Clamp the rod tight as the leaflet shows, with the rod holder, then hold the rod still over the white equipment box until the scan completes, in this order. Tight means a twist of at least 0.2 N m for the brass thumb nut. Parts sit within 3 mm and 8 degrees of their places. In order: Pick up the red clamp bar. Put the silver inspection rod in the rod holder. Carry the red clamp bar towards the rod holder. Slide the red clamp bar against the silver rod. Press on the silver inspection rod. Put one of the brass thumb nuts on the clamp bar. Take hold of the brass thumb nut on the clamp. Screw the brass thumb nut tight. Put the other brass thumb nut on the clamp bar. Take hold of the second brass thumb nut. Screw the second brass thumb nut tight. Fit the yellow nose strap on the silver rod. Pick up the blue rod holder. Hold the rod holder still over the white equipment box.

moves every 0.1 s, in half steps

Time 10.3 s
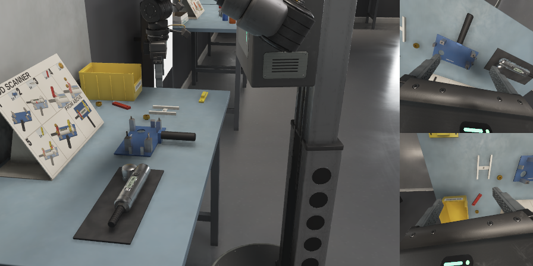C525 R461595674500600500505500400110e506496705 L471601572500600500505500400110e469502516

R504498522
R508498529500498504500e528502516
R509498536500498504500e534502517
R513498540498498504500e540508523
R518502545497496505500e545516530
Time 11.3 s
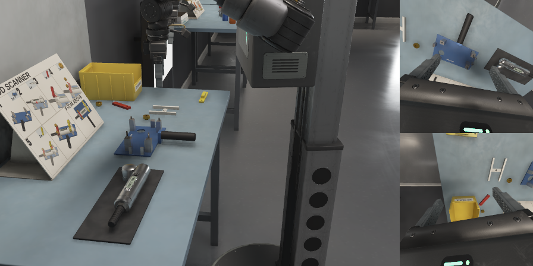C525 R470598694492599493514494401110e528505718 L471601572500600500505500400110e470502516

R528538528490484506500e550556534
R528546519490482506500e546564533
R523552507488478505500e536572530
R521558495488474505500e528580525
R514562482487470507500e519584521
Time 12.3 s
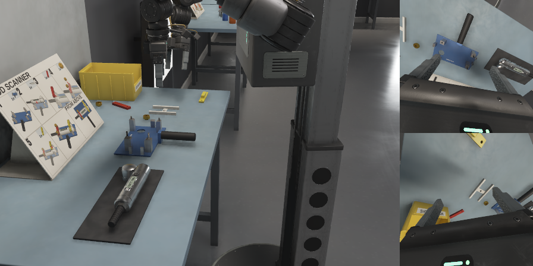C525 R475627683492594466566480428110e536544729 L471601572500600500505500400110e469502516

R481550423492444512500e446572491
R476540420495440515500e436558485
R472532423498440517500e427544481
R471526425501438516500e422534476
R471518429503436517500e418522472
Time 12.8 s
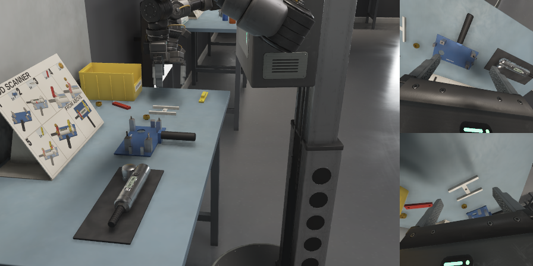C525 R468636664500592461596489473110e520558725 L471601572500600500505500400110e470502516

R471512438505436516500e417508469
R471506447508438515500e421498466
R470502458510440516500e423488465
R470498467512442515500e427480463
R472494477515444514500e431474463
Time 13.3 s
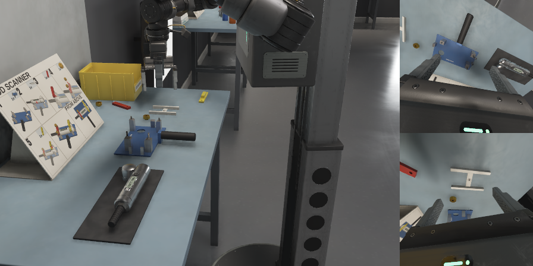C525 R460637653505595470597502525110e499557716 L471601572500600500505500400110e469502517

R472488484515448514500e438466464
R472488493516452513500e444460465
R470484501519456512500e449456467
R472484506517460511500e459456470
R476482508518464509500e464460473
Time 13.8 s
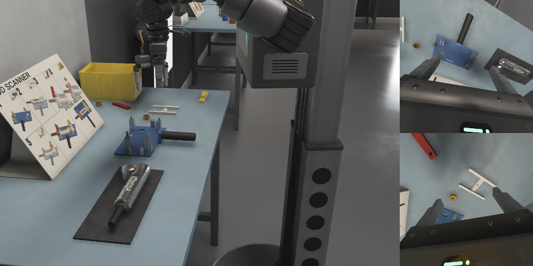C525 R453634652504599486578505562110e486547708 L471601572500600500505500400110e470503516

R475478510516468508500e470458476
R478484511514474507500e476464477
R480484512512478506500e481468479
R486488511512482504500e484476483
R489488508508488502500e490480488
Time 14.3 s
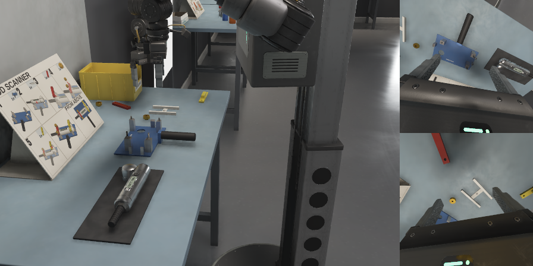C525 R448629655501600498564501577110e480539702 L471601572500600500505500400110e469502517

R493492505505492503500e495486493
hold
hold
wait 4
R501498498
hold
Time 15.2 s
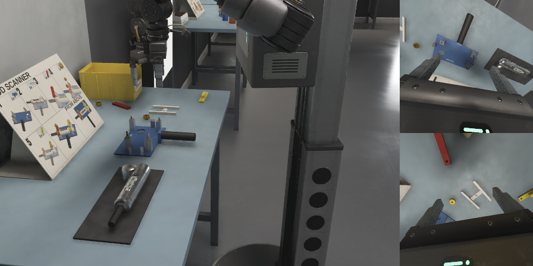C525 R448629655500600500562500579110e480537701 L471601572500600500505500400110e470502516

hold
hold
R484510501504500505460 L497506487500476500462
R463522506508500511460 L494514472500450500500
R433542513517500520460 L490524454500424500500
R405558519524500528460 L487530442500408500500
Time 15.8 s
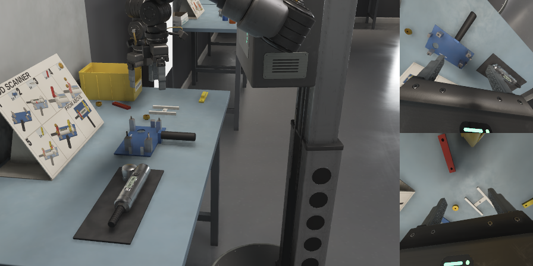C525 R441633657493600505562500579084e476539698 L470603567500600500534500406086e468505512

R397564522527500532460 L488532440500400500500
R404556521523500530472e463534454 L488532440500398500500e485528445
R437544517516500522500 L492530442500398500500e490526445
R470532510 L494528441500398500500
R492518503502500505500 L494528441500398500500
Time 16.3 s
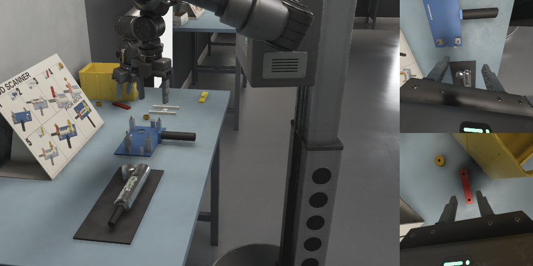C525 R422646661475594521562499579042e468547688 L467612552500600500594500467072e464513498

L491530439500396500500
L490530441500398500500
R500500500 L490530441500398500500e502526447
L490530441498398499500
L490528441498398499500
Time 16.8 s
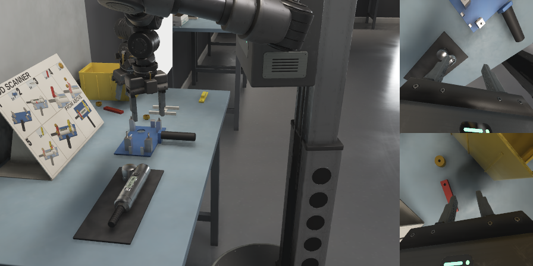C525 R422647661473594521562500579042e468548688 L464619537500600500585499553072e464521483

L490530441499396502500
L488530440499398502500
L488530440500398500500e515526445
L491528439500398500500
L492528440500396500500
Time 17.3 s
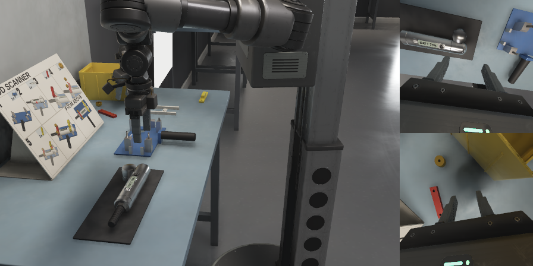C525 R422647661473594521562500579042e468548689 L461627522500600500510500599072e467529468

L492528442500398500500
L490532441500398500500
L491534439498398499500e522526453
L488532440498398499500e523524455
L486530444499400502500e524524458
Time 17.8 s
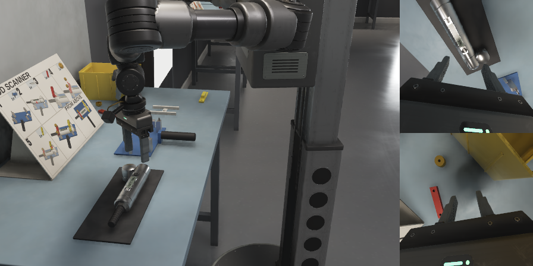C525 R422647661473594521562500579042e468548689 L459634508501600500436500576072e473536455

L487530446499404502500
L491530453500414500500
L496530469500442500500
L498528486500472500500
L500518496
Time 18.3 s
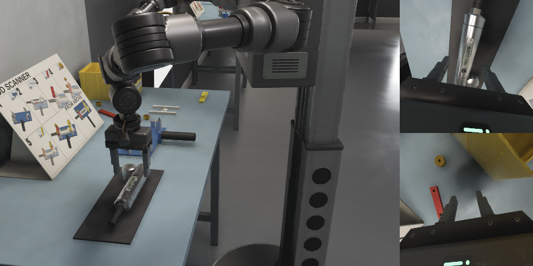C525 R422647661473594521562500579042e468548689 L457642497500600500401500517072e477543448

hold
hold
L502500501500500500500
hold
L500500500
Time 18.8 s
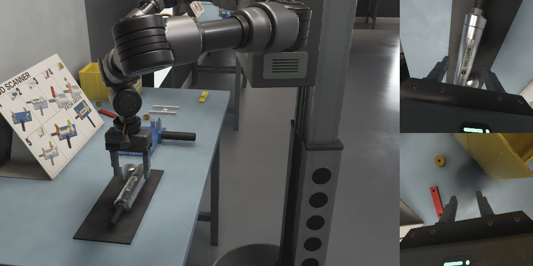C525 R422647661473594521562500579042e468548689 L457643497500600500401500516072e477544448

R496500495499500497500
R486498484495500493500
R469496464488502485500
R451492441480504474500
R443490431475504469500
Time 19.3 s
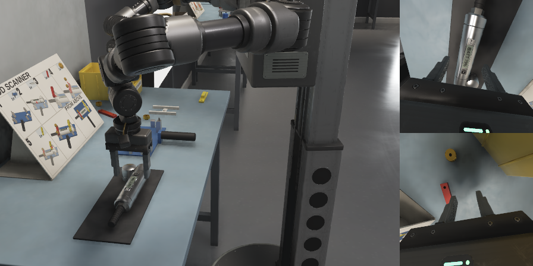C525 R415646653486598512563500578042e464548682 L457643497500600500401500516072e477544448

R445492432477502470500
R458502450482502477500
R481514472488502487500
R496516491
R500508500
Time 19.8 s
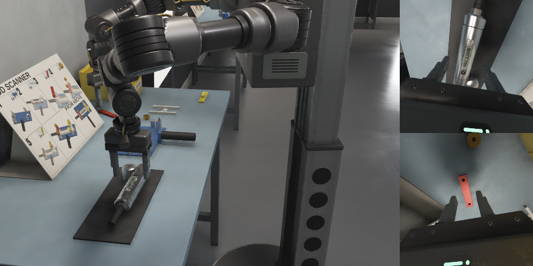C525 R408648644500600500564500577042e457551667 L457643497500600500401500517072e477544448

hold
hold
hold
R500512500 L501508498
R499524502 L502518501
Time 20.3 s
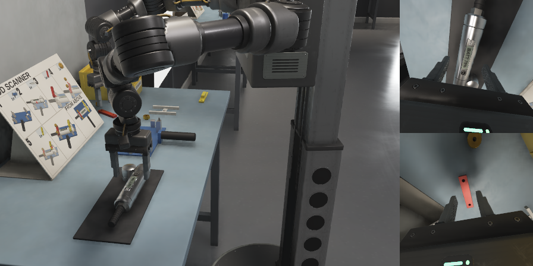C525 R408649644500600500564500577042e457552667 L457644497500600500401500516072e477544448

R499540502500498500500 L504532502499498502500
R497546501 L501540503
R500544500 L502546501
R500528500 L500542500e495524509
R500514500 L501534498
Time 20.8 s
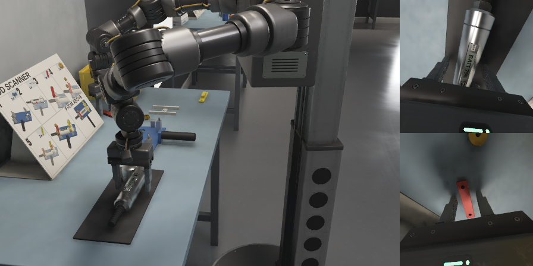C525 R407658644500600500563500577042e457559664 L457654497500600500401500516072e476551449

L502522501
L502512501
hold
hold
R500500500498500499460 L500500500500500500460
R500498500498500499460 L502498501500500500460
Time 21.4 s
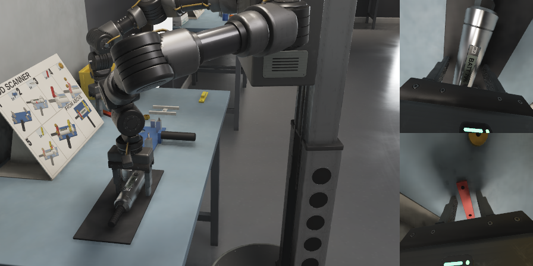C525 R407659644500600500563500577042e457559664 L457656497500600500401500516072e476553450

R501500498500500500460 L502498501500500500460
L500500500500500500460
R501500498500500500472 L501500498500500500460
L501500498500500500460
R500498500 L501498498500500500490
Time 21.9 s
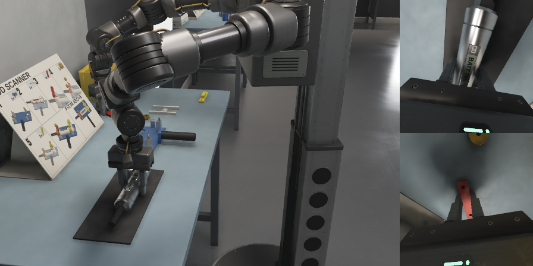C525 R407659644500600500564500577019e457559663 L457656497500600500401500516044e476553450

R500488500 L501490498500500500490
R498474499 L501474498500500500490
R498456499 L499446502
R500446500 L501424503
R501454503 L502418501
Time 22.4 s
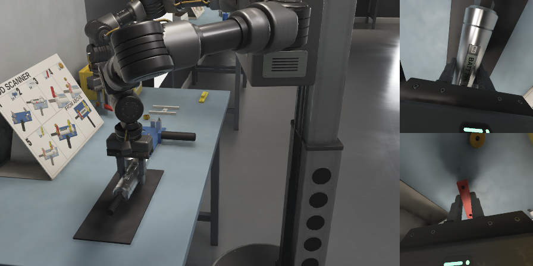C525 R407650643500600500564500577019e457554665 L457645497499600500401499516043e477547448

R503470504 L502430501
R502486501 L500452500e505464496
L500472500e502476501
L500486500e502488501
Re498494499 Le500496500
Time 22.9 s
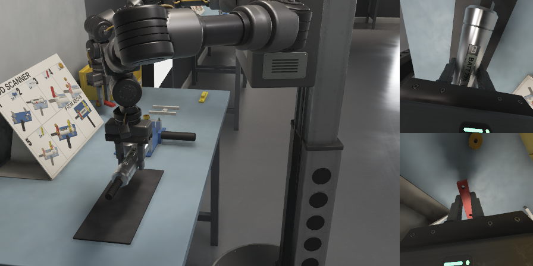C525 R407648644500600500563500577019e457552667 L457637497500600500401500516043e478539447

hold
hold
hold
hold
R516496504500496500500 L501482503
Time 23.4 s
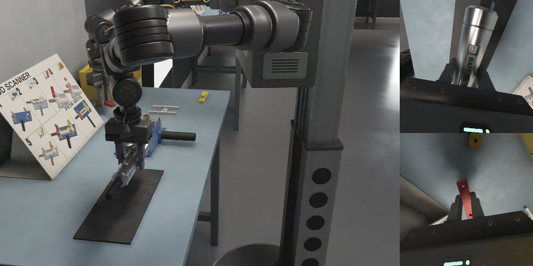C525 R407647644500600500563500577019e457551667 L457637497500600500401500516043e478539447

R538490506500490500500 L501470512
R571482507500480500500 L500466540
R600478511500472500500 L498474573
R622476513500466500500 L496484604e447490587
R632474514498464499500 L497492624e441494607
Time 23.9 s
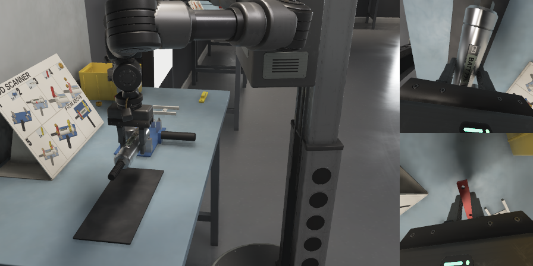C525 R429642646499600501545500589019e465546683 L457631513500600500401500516043e472536457

R635474513499462497500 L498494636e444498619
R632476514499462497500 L500496637e452504624
R618476511501466498500 L498496636503500499500e462506627
R601480509501472498500 L497498633e471506627
R572486505499480497500 L495498632e481506625
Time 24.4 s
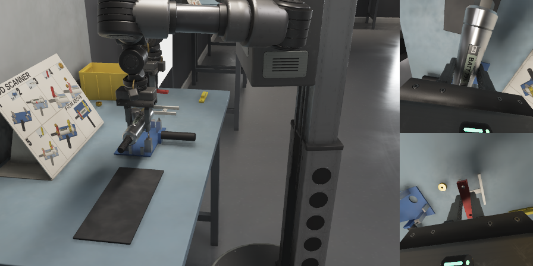C525 R458637648499600500518500598019e476541698 L456631547501600500401501515043e460537489

R544494502499488497500 L494496631500498500500e490492630
R521496502 L494496631e501482635
R508498502500498500500 L494498627e507490627
L498522600e508518598
L499538569e507536569
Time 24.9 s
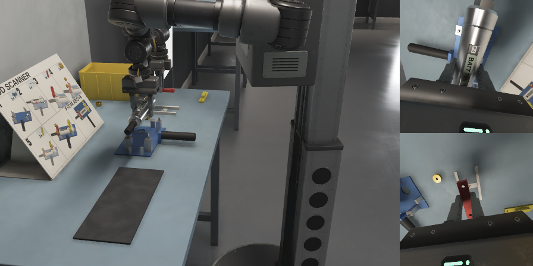C525 R462636649500600500515500599019e479541701 L455634577501600499401501514043e460537521

L499544533e504536536
L496534507e501524512
L497518496502500501500e499512497
Le498502495
hold
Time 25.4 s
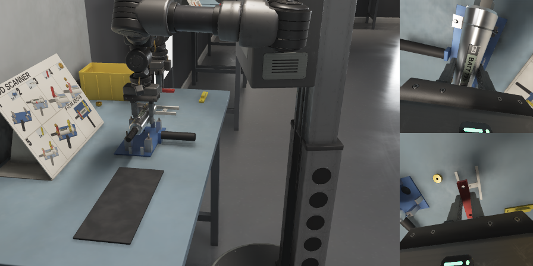C525 R462636649500600500515500599019e479542701 L454640579501600500401501514043e461543526

R500498500
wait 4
L501496498
hold
hold
hold
L501506498
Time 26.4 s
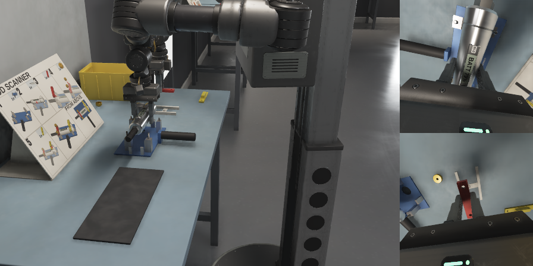C525 R462636649500600500515500599019e479541701 L454640579501600500401501514043e461542525

L502516501502500501500
L502524501
L500526500
L498530499
L498536499
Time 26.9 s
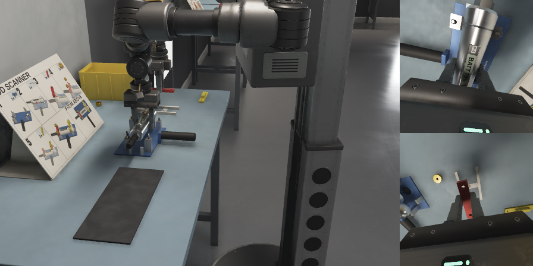C525 R462636649500600500515500599019e479541701 L454646579501600500401501514043e461547526

L498540499
L500538500
L500530500
L501522498
L500514496
